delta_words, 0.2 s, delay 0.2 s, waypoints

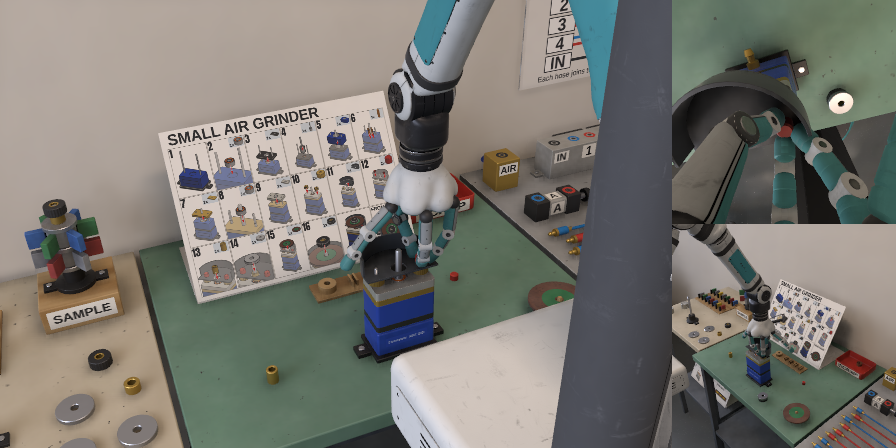R 93 611 896, 0 100 1, 64 0 -77, 10, tips 0 -13 150, 112 -36 129, 9 10 150, -7 10 150, -111 -36 130. Base. Camera 775, -3 53 85, 100 5 0

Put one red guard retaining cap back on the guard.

R up 2 tipnear 1 close 10t500512495i501500500m493493495r506492494l500500500
